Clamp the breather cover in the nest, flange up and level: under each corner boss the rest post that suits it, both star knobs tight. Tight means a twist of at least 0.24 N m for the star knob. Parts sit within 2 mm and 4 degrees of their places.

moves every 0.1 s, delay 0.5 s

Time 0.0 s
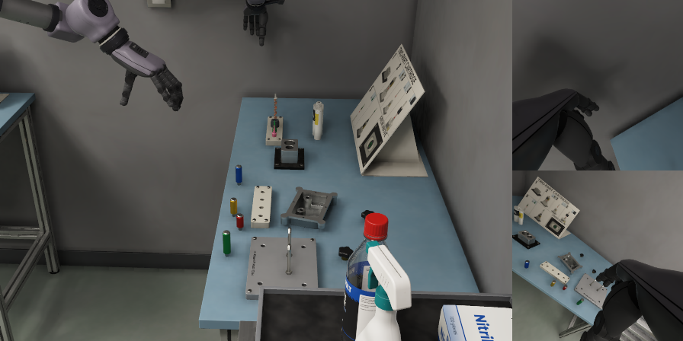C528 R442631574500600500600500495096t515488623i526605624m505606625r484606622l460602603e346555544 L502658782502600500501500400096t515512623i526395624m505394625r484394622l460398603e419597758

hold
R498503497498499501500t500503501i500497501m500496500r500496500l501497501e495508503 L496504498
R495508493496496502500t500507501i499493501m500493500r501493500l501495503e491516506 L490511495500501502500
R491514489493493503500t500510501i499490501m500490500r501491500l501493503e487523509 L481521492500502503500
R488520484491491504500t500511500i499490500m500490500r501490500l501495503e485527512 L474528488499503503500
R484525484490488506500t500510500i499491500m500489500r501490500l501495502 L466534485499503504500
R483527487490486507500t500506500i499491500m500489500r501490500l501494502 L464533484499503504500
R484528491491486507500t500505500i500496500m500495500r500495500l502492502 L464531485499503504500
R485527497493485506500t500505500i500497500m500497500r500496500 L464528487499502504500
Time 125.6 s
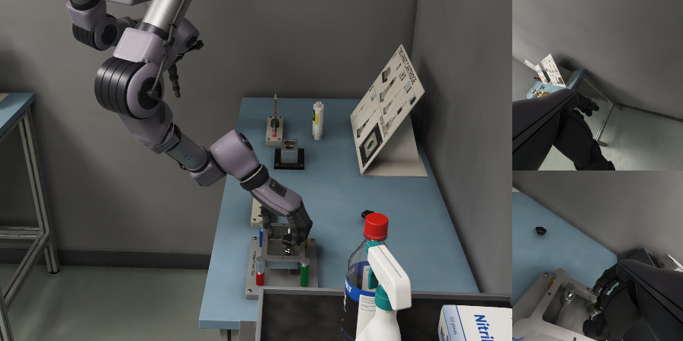C528 R514695542501600500597499478048t515516624i523577626m505582626r486580622l465578610e447595502 L425684726497600491581497441096t515512623i526395624m505394625r484394622l460398603e396613653

R493501486i499492499
R498501487i499490499m500502500
R517500494i499490500m500504501
R534500502m500504501
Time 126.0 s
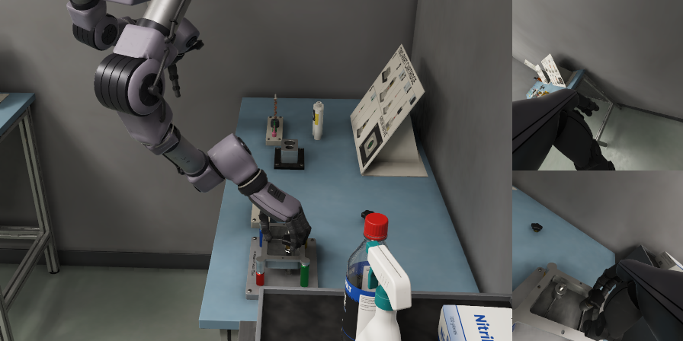C528 R513695536501600500597499478048t515516624i524583626m505576625r487576622l465578610e447592498 L425684726497600491581497441096t515512623i526395624m505394625r484394622l460398603e396613653

R530500510i500502500
R512500516
R506500520t503505500i500504500
R505500523t506507500
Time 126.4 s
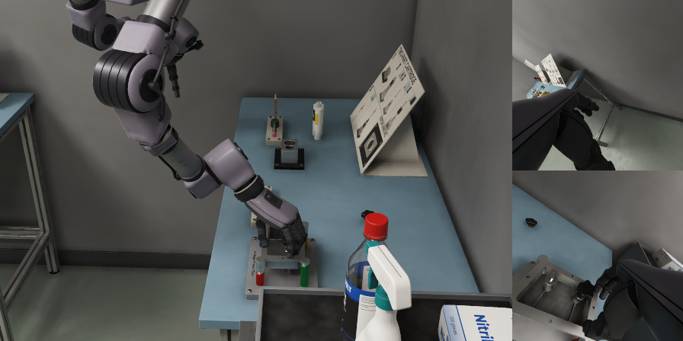C528 R514695531500600500597500477043t515516624i523574625m505575625r487577622l465578610e450590495 L424684726497600491581497441096t515512623i526395624m505394625r484394622l460398603e396613653

R489499523t508511500
R471500518t506511500
R473501505t501502500
R490500493t498498500
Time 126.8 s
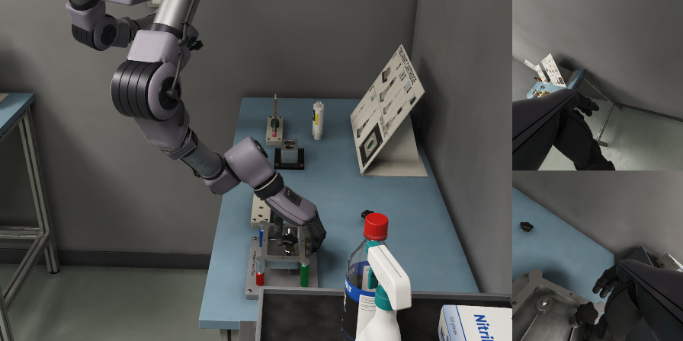C528 R521696536500600499597500478053t509508624i523576625m505577625r487577622l465578610e455595497 L424684726497599491581497441096t515512623i526395624m505394625r484394622l460398603e396613653

R495501487
R493501485r501494499
R494501485m500494499
R494501485m500491499r500499500
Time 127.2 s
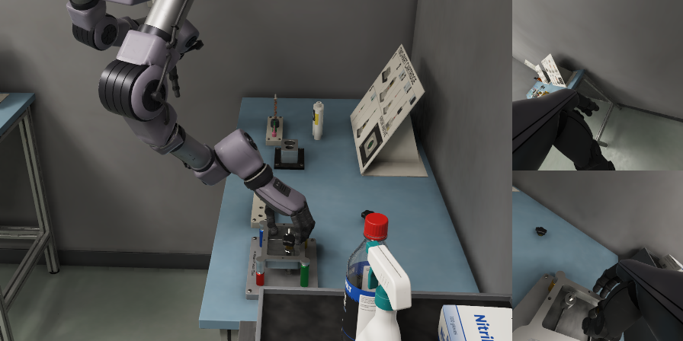C528 R514695543501600500597499478044t517519624i523577625m505579626r486583622l465578610e446596503 L425684726497600491581497441096t515512623i526395624m505394625r484394622l460398603e396613653

R494501485m500491499r500501500
R494501485i499494500m500492498
R494501486i499492500m500496499r500501500
R497501487i499490500m500502500
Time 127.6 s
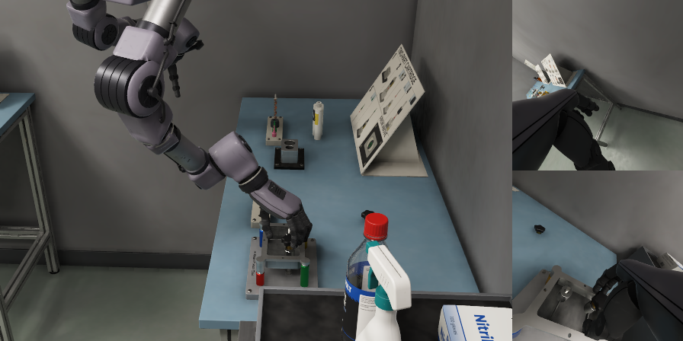C528 R513695539501600500598499478049t515517624i523579625m505583626r487576621l465578610e447593500 L425684726497600491581497441096t515512623i526395624m505394625r484394622l460398603e396613653

R516501493i499490499
R534501502m500503501
R530500511i500502500
R512499516
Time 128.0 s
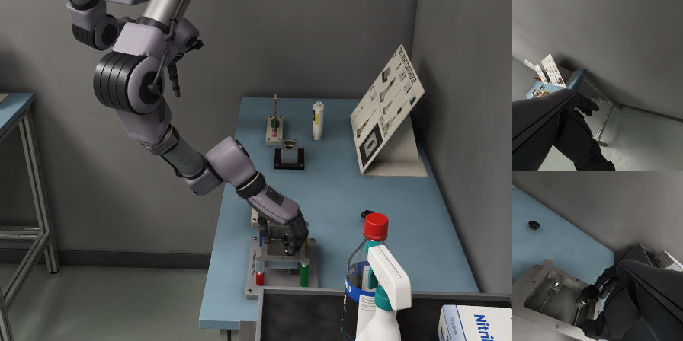C528 R511695532500600500597499477045t515517624i524580626m505573624r487577622l465578610e448591496 L425684726497600491581497441096t515512623i526395624m505394625r484394622l460398603e396613653

R506499520i500504500
R505500523t506506500i500502500
R489500523t507511500
R471500518t505511500
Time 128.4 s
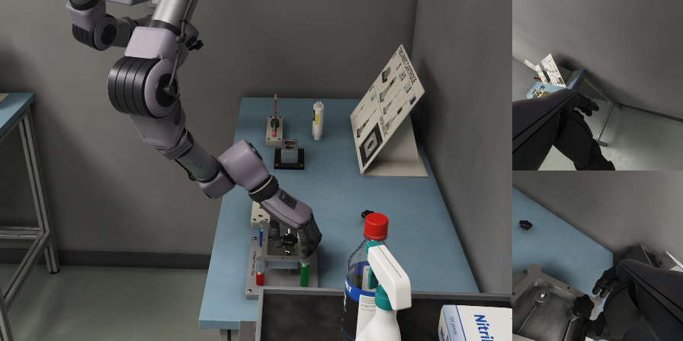C528 R521696533500600499597500477048t511512624i523574625m505577625r487577622l465578610e455593495 L425684726497600491581497441096t515512623i526395624m505394625r484394622l460398603e396613653

R474500505t500502500
R490500493t499498500
R495501487t498497500r501493499
R494501485
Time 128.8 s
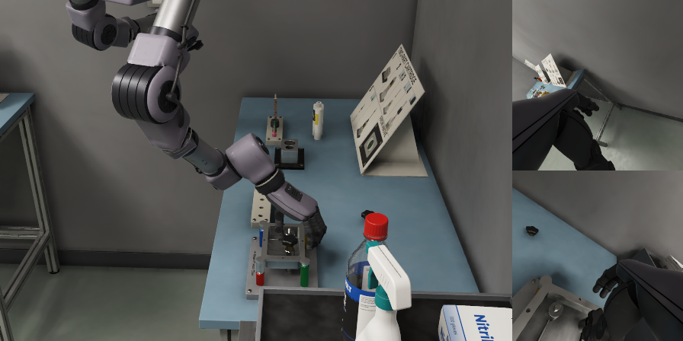C528 R518696543500600500597500477045t516517624i523577625m505577625r487577622l465578610e451597501 L425684726497600491581497441096t515512623i526395624m505394625r484394622l460398603e396613653

R494501484m500494498r500495500
R494501485m500491498r500499500
R494501485m500491498r500501500
R494501485i499494500m500492499r500502500
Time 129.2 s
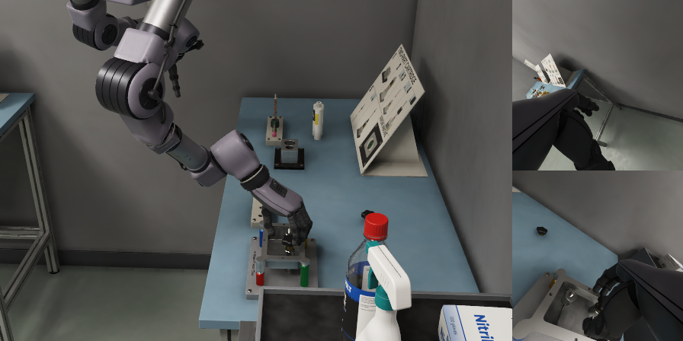C528 R514695541501600500598499478048t515517624i523577625m505583626r486578621l465578610e447595502 L425684726497600491581497441096t515512623i526395624m505394625r484394622l460398603e396613653

R494501486i499492500m500496500
R494501487i499491500m500502501
R496501492i499491500m500504501
Ri499494499
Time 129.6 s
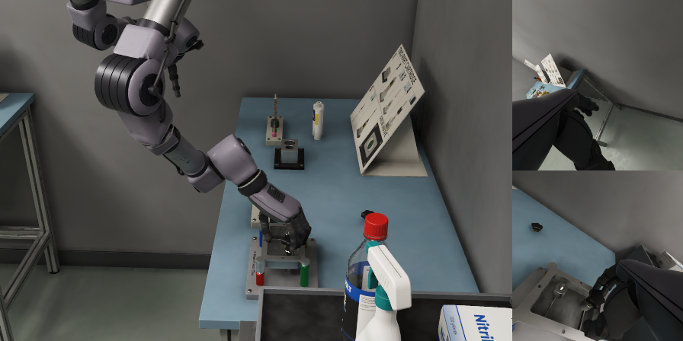C528 R513695536501600500597499478048t515516624i524583625m505577625r487576621l465578610e447592498 L425684726497600491581497441096t515512623i526395624m505394625r484394622l460398603e396613653

Ri500501500
Ri500503500
Ri500503500
Ri500502500
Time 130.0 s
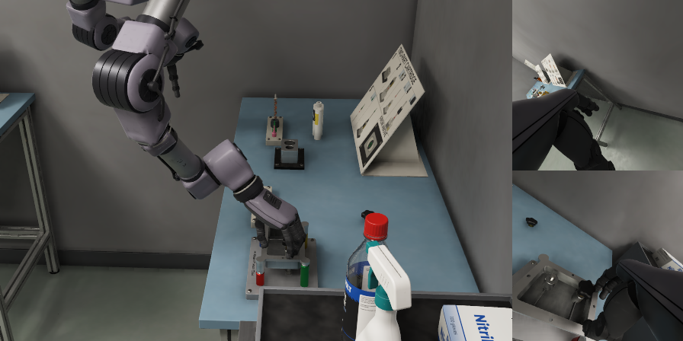C528 R510696531500600500597500477044t515516624i523575626m505576625r487577621l465578610e448590495 L425684726497600491581497441096t515512623i526395624m505394625r484394622l460398603e396613653

hold
R499500500
hold
hold
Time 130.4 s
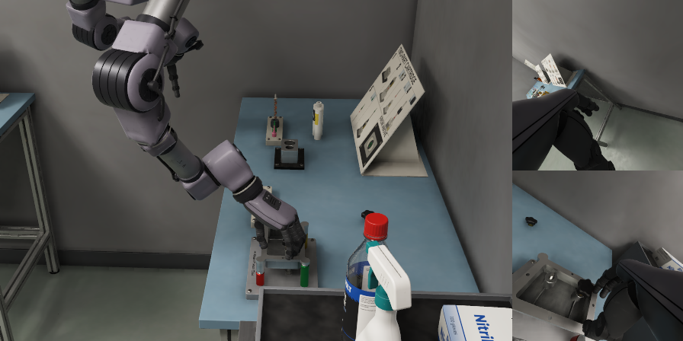C528 R511696531500600500597500477045t515516624i523577625m505577625r487577621l465578610e448590495 L425684726497600491581497441096t515512623i526395624m505394625r484394622l460398603e396613653

hold
R520500502
R538500504
R533499511
R513499516
R505499521501500500500t503505500
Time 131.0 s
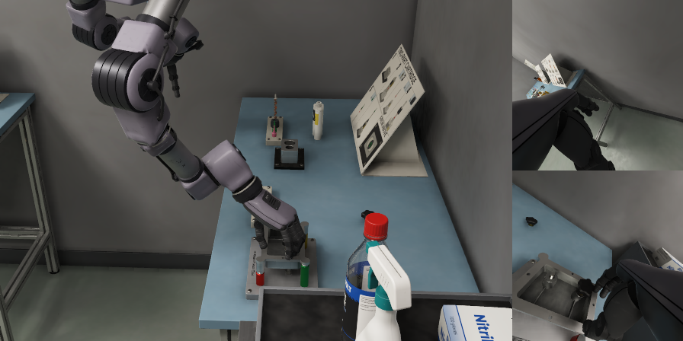C528 R510696531500600500597500477046t515516624i523577625m505577625r487577621l465578610e448590495 L425684726497600491581497441096t515512623i526395624m505394625r484394622l460398603e396613653

R505499523t506507500
R489499523t507511500
R471500519t505511500
R474501506t501502500
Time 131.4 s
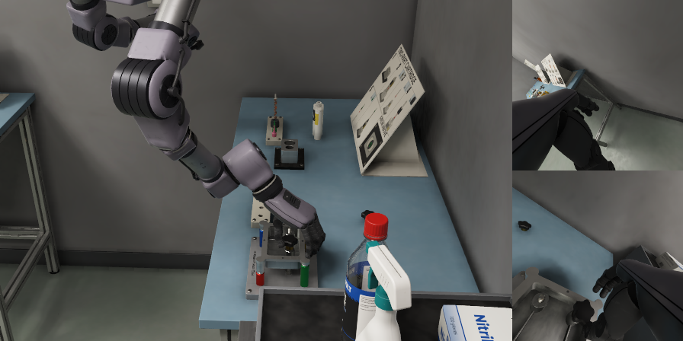C528 R521696534500600499597500478051t510511624i523577625m505577625r486577621l465578610e455594496 L424684726497599490581497441096t515512623i526395624m505394625r484394622l460398603e396613653

R490500493t499498500
R495501487r501493500
R494501485r501493500
R494501485m500493499
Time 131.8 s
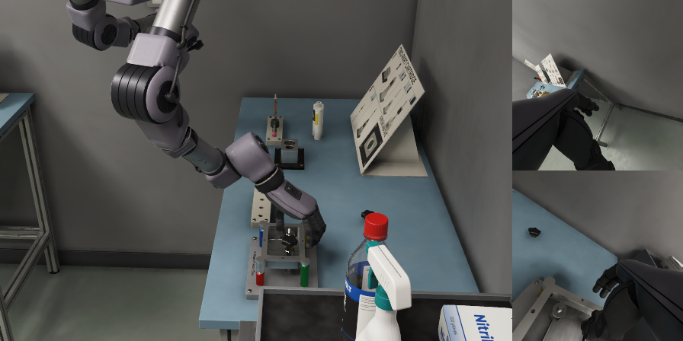C528 R516696543500600500597500478043t516519624i523577625m505577625r486578621l465578610e448597503 L425684726497600491581497441096t515512623i526395624m505394625r484394622l460398603e396613653

R494501485m500491498r500499500
R494502484i500498500m500490498r500501500
R494502485i499495500r500502500
R493501486i499492499
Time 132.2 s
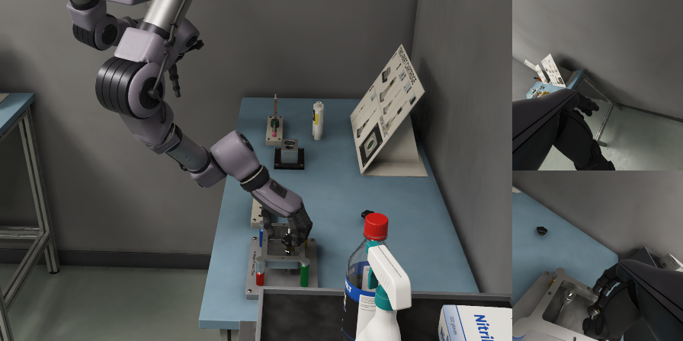C528 R514695541500600501598500478048t516517624i523577625m505583626r486579622l465578610e447594501 L425684726497600491581497441096t515512623i526395624m505394625r484394622l460398603e396613653

R497501487i499491499m500502500
R516501494i499490499m500503501
R534500502m500503501
R529499511i500501501
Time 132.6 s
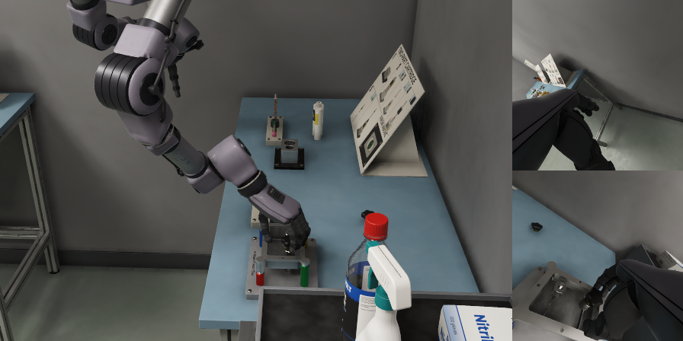C528 R512696535500600501598500478047t516517624i524583626m505575625r487576622l465578610e448591497 L425684726497600491581497441096t515512623i526395624m505394625r484394622l460398603e396613653

R514500516i500503501m500501500
R507500520i500503500
R505499523t505506501i500502500
R489499523t506511501
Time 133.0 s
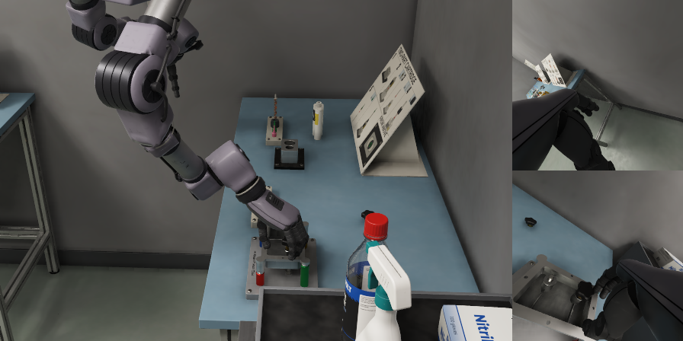C528 R518696532500600501597500477043t516517624i523573625m505576625r487577622l465578610e454592494 L425684726497600491581497441096t515512623i526395624m505394625r484394622l460398603e396613653

R471500518t505511500
R473501506t501502500
R489501494t499499500
R495501487t498497500r501493499
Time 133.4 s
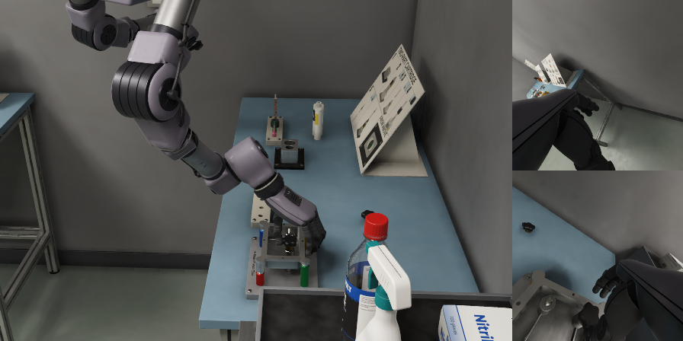C528 R522696538499600500597501478054t511508624i523576625m505577625r487577622l465578610e454596499 L424684726497600491581497441096t515512623i526395624m505394625r484394622l460398603e396613653

R494501484m500497500r501493499
R494501484m500494499
R494501485m500491499r500499500
R494502485m500491499r500501500
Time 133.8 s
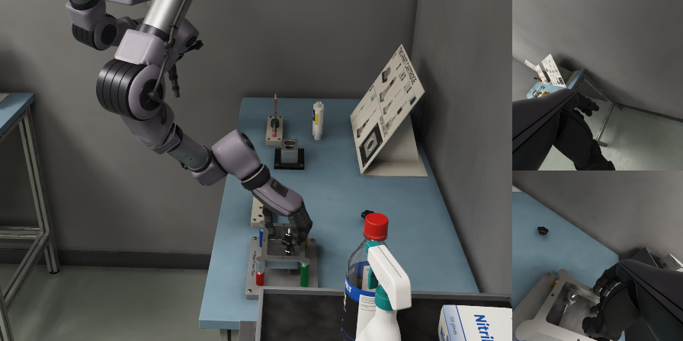C528 R514696544500600500598500478045t517519625i523577625m505580626r486583622l465578610e447596503 L425684726497600491581497441096t515512623i526395624m505394625r484394622l460398603e396613653

R493501485i499494500m500492499r500502500
R493501486i499492500m500496499
R498501487i499490499m500502500
R516501493i499490499
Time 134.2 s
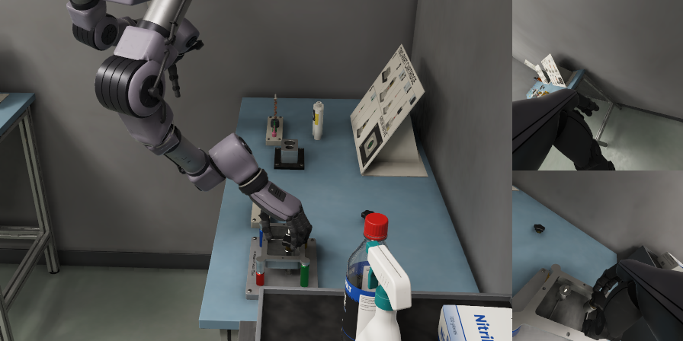C528 R513696538500600501598500478050t515516625i524582626m505581626r487576621l465578610e447593499 L425684726497600491581497441096t515512623i526395624m505394625r484394622l460398603e396613653

R534501502m500503501
R530500511i500501500m500502500
R513499516i500503501m500501500
R506500520t503505500i500503501
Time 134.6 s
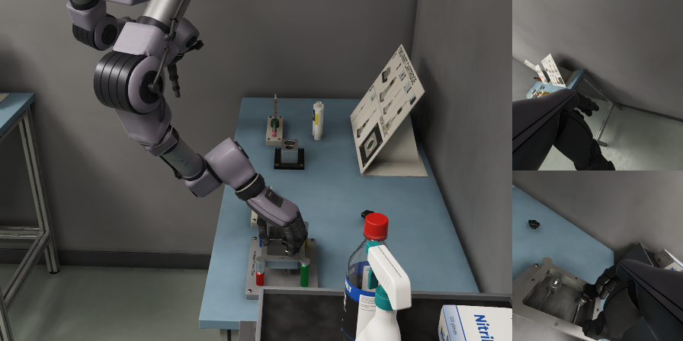C528 R511696532500600500597500477045t515516625i523578626m505574625r486577621l465578610e448590496 L425684726497600491581497441096t515512623i526395624m505394625r484394622l460398603e396613653

R505499523t506507500i500502500
R489499522t507511500
R471500518t505511499
R473501506t500502500
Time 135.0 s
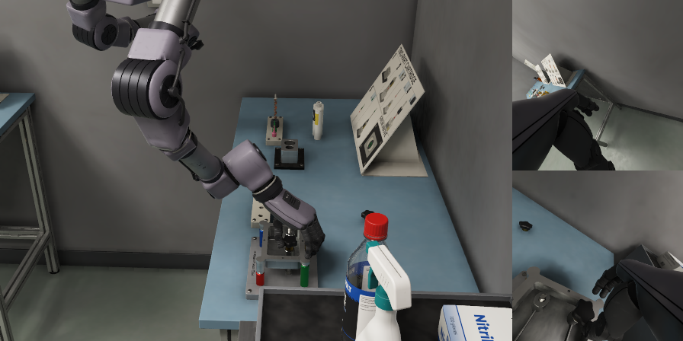C528 R521696534499600500597501478050t510511624i523575625m505577625r486577621l465578610e455594496 L424684726497599490581497441096t515512623i526395624m505394625r484394622l460398603e396613653

R490500494t499498500
R495501487t498497500r501493500
R493501485m500496499r501494500
R494501485r500495500
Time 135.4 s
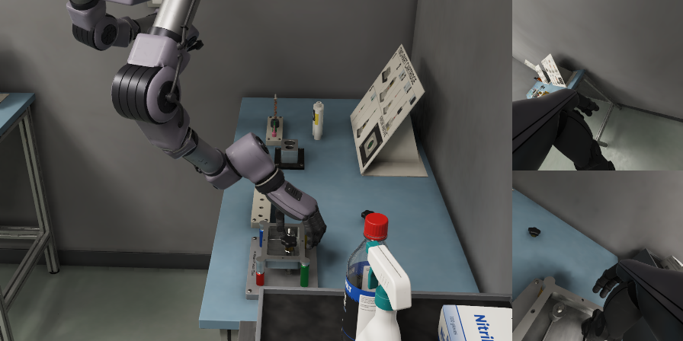C528 R516696543500600500597500478043t517519624i523577625m505577625r486578621l465578610e448597503 L425684726497600491581497441096t515512623i526395624m505394625r484394622l460398603e396613653

R495501485m500491499r500499500
R494501485m500490499r500501500
R493501484i500495500m500491499
R493501486i499492500m500496499
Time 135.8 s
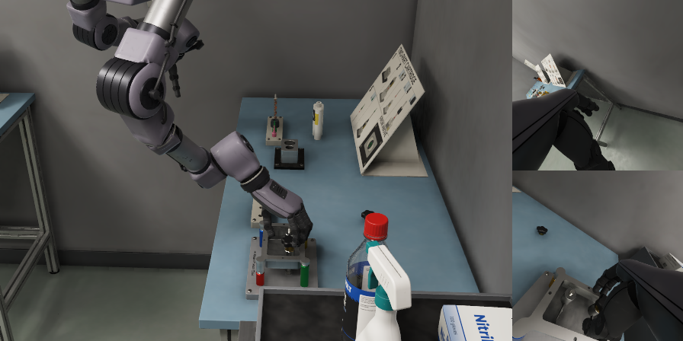C528 R513696540500600500598500478048t515517624i523577625m505584626r487577622l465578610e447594501 L425684726497600491581497441096t515512623i526395624m505394625r484394622l460398603e396613653

R494501487i499490499m500502500r500501500
R497501492i499490499m500504500
Ri499493499
Ri500499500
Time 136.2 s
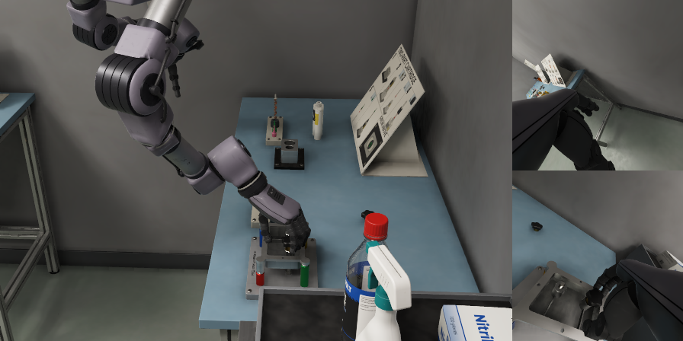C528 R512696535500600501598500478048t515517624i524584626m505575625r487576622l465578610e448591497 L425684726497600491581497441096t515512623i526395624m505394625r484394622l460398603e396613653

Ri500502500
R503500500i500503501
R519500501i500503501
R534499504499500500500
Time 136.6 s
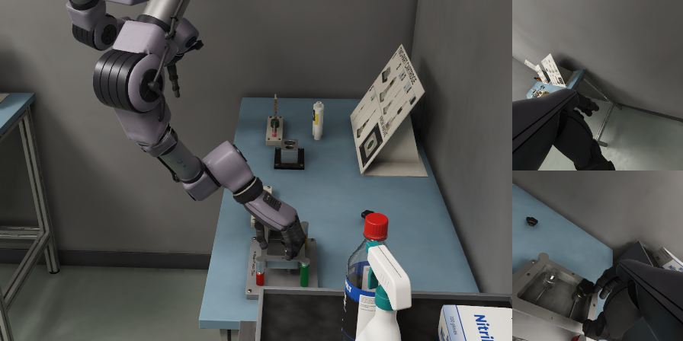C528 R511696531500600500597500477043t515516624i523574625m505576625r487577622l465578610e448590495 L425684726497600491581497441096t515512623i526395624m505394625r484394622l460398603e396613653

R529499511
R513500516
R506500520
R505499523t506506501
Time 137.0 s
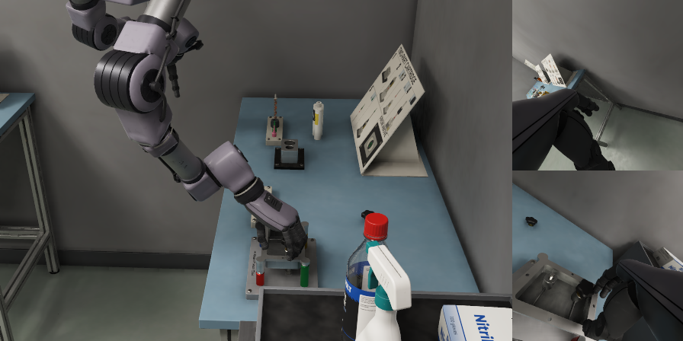C528 R514696531500600500597500477045t515516624i523577626m505577625r486577622l465578610e451591495 L424684726497600491581497441096t515512623i526395624m505394625r484394622l460398603e396613653

R489500524t507510501
R471500518t505510500
R473501505t500502500
R490500493t499499500
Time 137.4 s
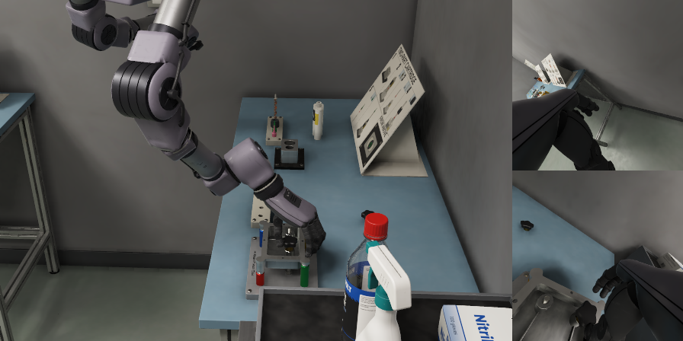C528 R521696536499600499597501478053t510509624i523577626m505577625r486578622l465578610e455595497 L424684726497599491581497441096t515512623i526395624m505394625r484394622l460398603e396613653

R495501487t498498500m500497500r501493499
R493501485m500496500r501494499
R493501485m500493500r500495499
R494502485m500490499r500499500
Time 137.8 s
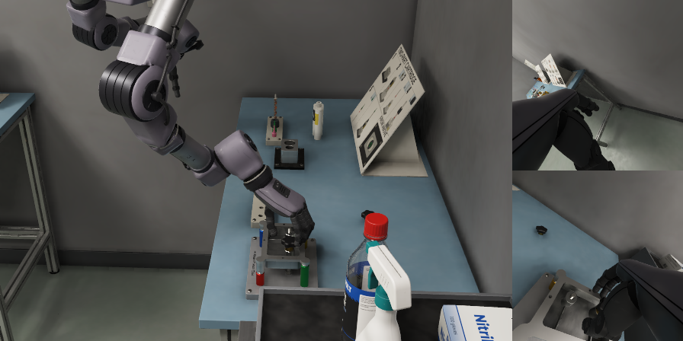C528 R514696544500600499597500478045t517519625i523577626m505580625r486583622l465578610e447596504 L424684726497600491581497441096t515512623i526395624m505394625r484394622l460398603e396613653

R494502485m500490499r500502501
R493501485i499494499m500492498
R493501486i499491499r500501500
R497501486i499489499m500502500
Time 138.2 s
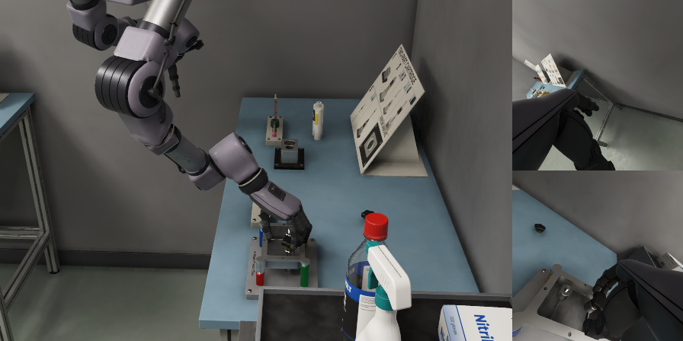C528 R513696539501600500598499478049t515517625i523580626m505583626r487576621l465578610e447594500 L425684726497600491581497441096t515512623i526395624m505394625r484394622l460398603e396613653

R516501493i499490499m500504501
R534500502m500504501
R530499511i500502500
R513500516i500504501
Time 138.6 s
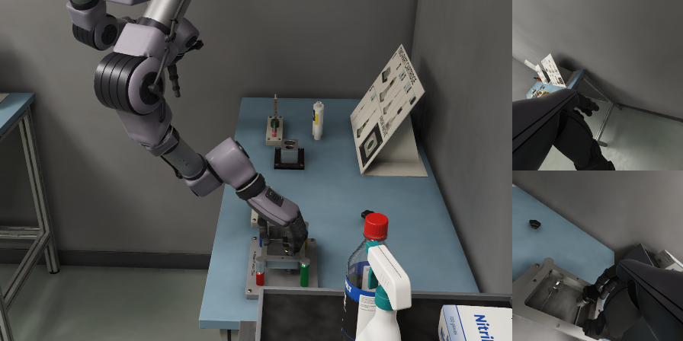C528 R511696532500600499597500477044t515517625i524580625m505573624r487577622l465578610e448591497 L425684726497600491581497441096t515512623i526395624m505394625r484394622l460398603e396613653

R506500520
R505500524t506505500
R489499525t509508500
R472499521t508511500
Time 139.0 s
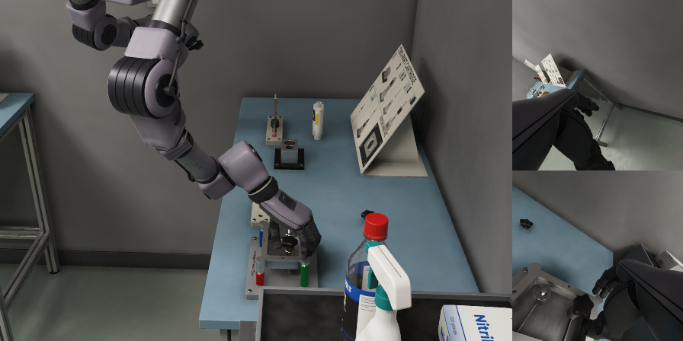C528 R521696533499600499597500478048t511513624i523575625m505577625r487577622l465578610e455593495 L425684726497600491581497441096t515512623i526395624m505394625r484394622l460398603e396613653

R473501505t502503500
R489501493t499499500
R495501487t498498500r501493500
R493501484m500497499r501493500
